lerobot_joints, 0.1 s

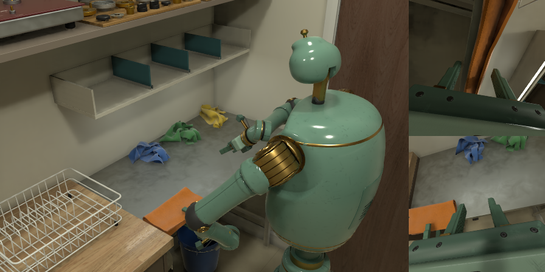R joints 64 33 -87 132 56 -123 -47, 435 -98 1068, 77 0 -64, 0 -100 0, 45. L joints 48 21 -123 77 -11 -110 82, 457 146 858, 100 -1 -3, 3 0 100, 61. Torso joints 435. Base. Camera -388 1104 1919, 54 -69 -48, -79 -61 -1
{"right_j1.pos": 64.5, "right_j2.pos": 32.9, "right_j3.pos": -87.2, "right_j4.pos": 131.9, "right_j5.pos": 55.8, "right_j6.pos": -123.4, "right_j7.pos": -47.2, "right_grip.pos": 41, "left_j1.pos": 47.7, "left_j2.pos": 20.6, "left_j3.pos": -123.2, "left_j4.pos": 77.1, "left_j5.pos": -10.5, "left_j6.pos": -110.0, "left_j7.pos": 82.3, "left_grip.pos": 55, "t1.pos": 435.4, "forward.pos": 0.0, "left.pos": 0.0, "turn_left.pos": 0.0}

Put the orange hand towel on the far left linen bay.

{"right_j1.pos": 64.5, "right_j2.pos": 32.9, "right_j3.pos": -87.2, "right_j4.pos": 131.9, "right_j5.pos": 55.8, "right_j6.pos": -123.5, "right_j7.pos": -47.2, "right_grip.pos": 41, "left_j1.pos": 47.6, "left_j2.pos": 20.8, "left_j3.pos": -122.8, "left_j4.pos": 77.6, "left_j5.pos": -10.2, "left_j6.pos": -110.4, "left_j7.pos": 82.0, "left_grip.pos": 33, "t1.pos": 435.4, "forward.pos": -0.1, "left.pos": 0.0, "turn_left.pos": 0.0}
